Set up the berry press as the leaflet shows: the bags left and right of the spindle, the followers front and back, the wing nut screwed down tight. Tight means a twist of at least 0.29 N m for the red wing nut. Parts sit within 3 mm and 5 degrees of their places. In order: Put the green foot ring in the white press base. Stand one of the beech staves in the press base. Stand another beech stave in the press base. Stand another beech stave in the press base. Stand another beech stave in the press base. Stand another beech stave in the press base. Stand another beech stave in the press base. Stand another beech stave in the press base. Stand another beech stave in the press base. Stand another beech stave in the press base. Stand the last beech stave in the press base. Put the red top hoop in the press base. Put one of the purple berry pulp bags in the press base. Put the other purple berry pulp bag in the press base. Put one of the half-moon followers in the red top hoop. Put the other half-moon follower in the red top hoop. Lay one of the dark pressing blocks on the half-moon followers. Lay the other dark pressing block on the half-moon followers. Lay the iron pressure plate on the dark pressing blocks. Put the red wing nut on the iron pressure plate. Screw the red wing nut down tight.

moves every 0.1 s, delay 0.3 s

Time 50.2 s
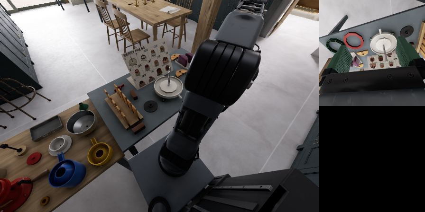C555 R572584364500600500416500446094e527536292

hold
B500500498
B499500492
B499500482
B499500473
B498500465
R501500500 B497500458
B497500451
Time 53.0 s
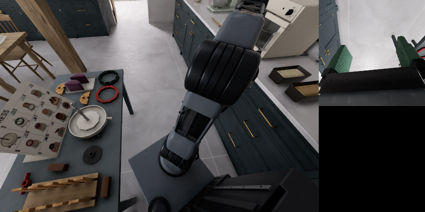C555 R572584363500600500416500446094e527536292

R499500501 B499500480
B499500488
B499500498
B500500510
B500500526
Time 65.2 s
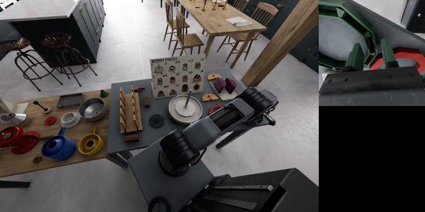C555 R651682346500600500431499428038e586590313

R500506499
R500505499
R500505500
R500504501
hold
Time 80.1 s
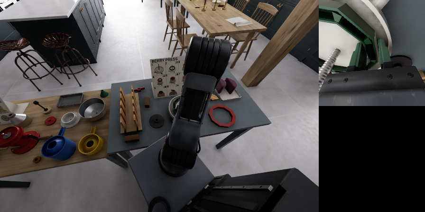C555 R539675348503600508459509409027e530545316

R471469501499510501500
R456481501498516501500
R448489502498518501500
R447494502498519501500
R446496502499519502500
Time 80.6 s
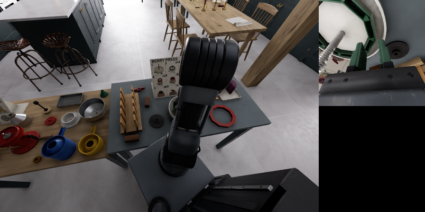C555 R533659349504600508452509413027e523538300

R445497503499519502500
R445497503498519502500
R445496503498519502500
R444496503499520503500
R445497503499520503500
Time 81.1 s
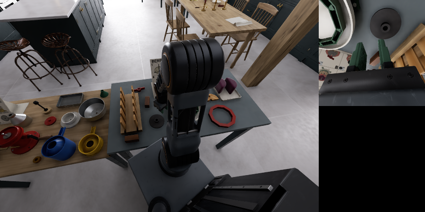C555 R504654350504600504425506434027e514537298

R447498503499519502500
R451499503499517502500
R461501503500513502500
R472502502500510502500
R482502501500507502500
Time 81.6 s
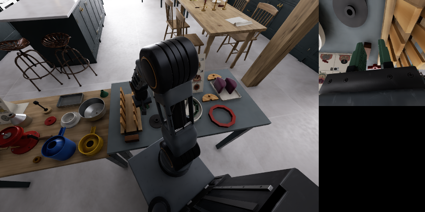C555 R475652351502600501406502465027e504540302

R489502501500504501500
R495501500
hold
hold
hold
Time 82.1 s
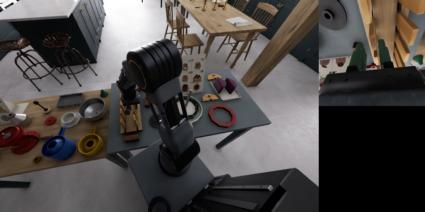C555 R461653352500600500402500482027e498543305

hold
R500502501
R500504501
R500505501
R501505500
R501506500
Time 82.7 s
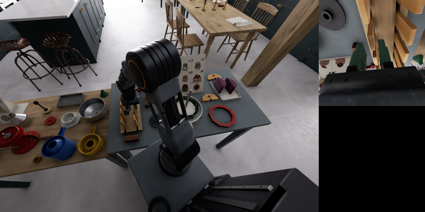C555 R460653352500600500402500482027e497543306

R500506500
R500505500
R500504500
R500505499
R500505499
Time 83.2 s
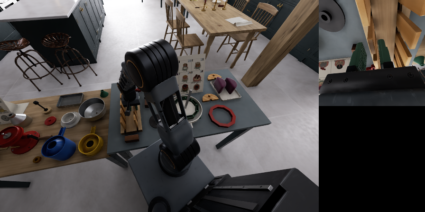C555 R461656353500600500402500482027e496544307

R500505500
R500505500
R500505501
R500505500
R500505500
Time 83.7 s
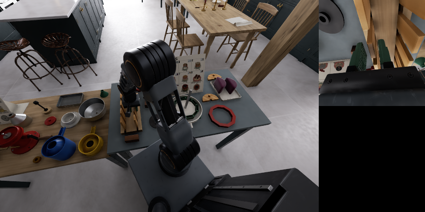C555 R461659352500600500402500482027e495545309

R500504500
R500502500
R500501500
R500500500500500500473
hold
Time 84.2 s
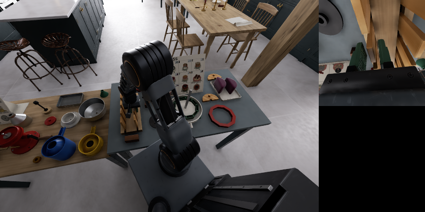C555 R461662352500600500402500482027e494546310

hold
hold
hold
hold
hold
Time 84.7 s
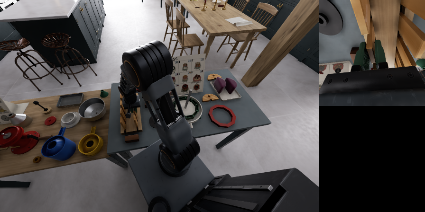C555 R460662352500600500402500482011e494546310

hold
R501490500
R501479500
R504467502500499500500
R508461507
R520467517499498500500
R533478528500497500500
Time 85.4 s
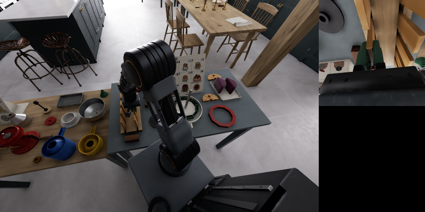C555 R461657352500600500402500482009e496544308

R540489533500496500500
R543494533500495499500
R546496532500495499500
R548496530500495499500
R549496527501495499500
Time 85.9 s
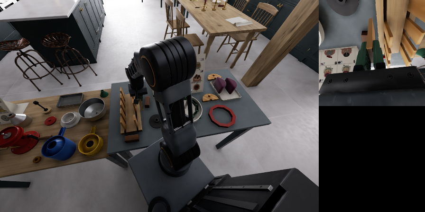C555 R474642363499600500403499477009e505540304

R550496523501495499500
R552496519500495500500
R554497515500495500500
R556497510500495499500
R557497505500495499500
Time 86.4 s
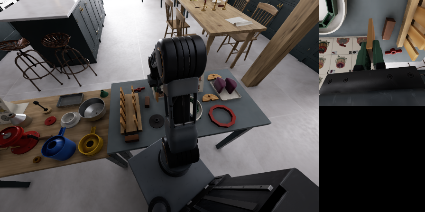C555 R500640378500600500405500468009e513542310

R557496502500495499500
R557497498500495499500
R555497494500496499500
R554497492500496499500
R551499490500496500500
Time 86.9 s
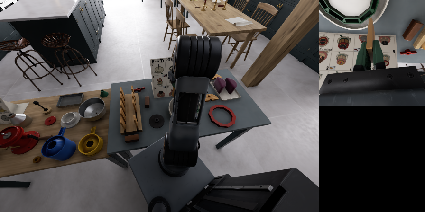C555 R530638383499600500409499459009e523542312

R547503490500496500500
R534511492500497499500
R521517495500498499500
R510515498
R504509499
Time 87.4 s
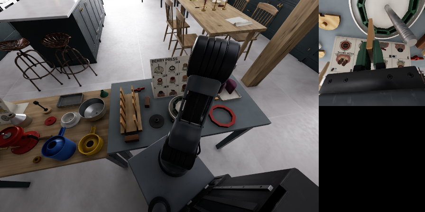C555 R559637378499600500412499452009e532543311

R501504499
hold
hold
hold
R499501500
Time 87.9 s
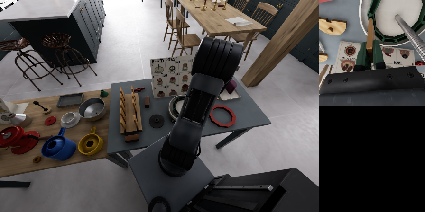C555 R565643377500600500413500451009e535545314

R499504500
R500505500
R500505500
R500505500
R500505500
R500505500
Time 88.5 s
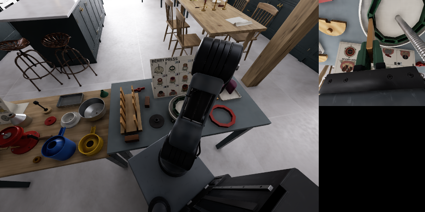C555 R565645377500600500413500451009e536545314

R500506500
R500506500
R500506500
R500505500
R500505500
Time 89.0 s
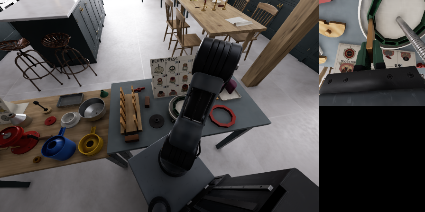C555 R565648377500600500413500451009e536546316

R500505501
R500505501
R500504500
R500502500501500499500
hold
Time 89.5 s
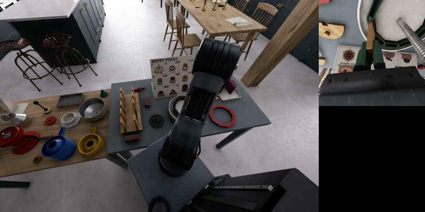C555 R565651377500600500413500451009e537547317

hold
R500500500
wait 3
R500500500500500500515
R500500500500500500511
hold
hold
